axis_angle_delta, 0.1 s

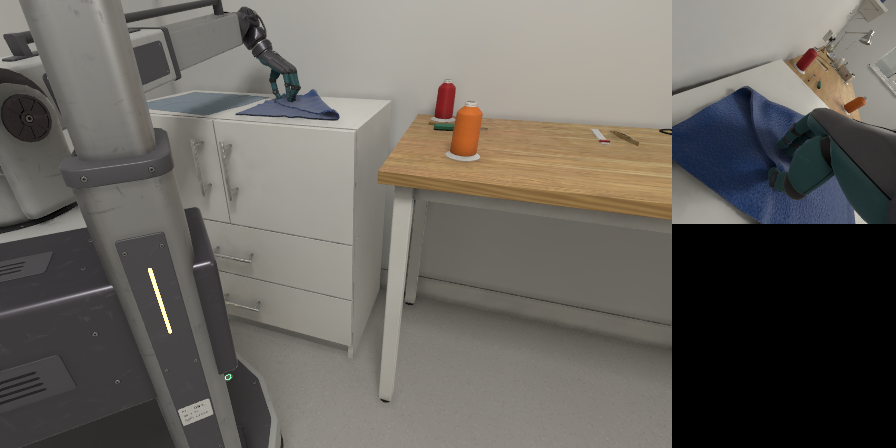R 577 -581 823, 1 2 -100, -63 -78 -2, 29, tips 15 25 122, 21 71 123, 4 68 123, -12 69 119, -28 70 107. Camera -556 -218 1013, 79 -37 -49, -43 -90 -1

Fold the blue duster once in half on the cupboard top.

position: -0.2 -0.2 0.0; rotation: 0.96 -0.27 0.02 0.4; gripper: 2.3; thumb: 0.0 0.3 0.0; index: 0.0 -0.3 0.0; middle: 0.0 -0.5 0.0; ring: 0.0 -0.5 0.0; little: 0.0 -0.7 0.0
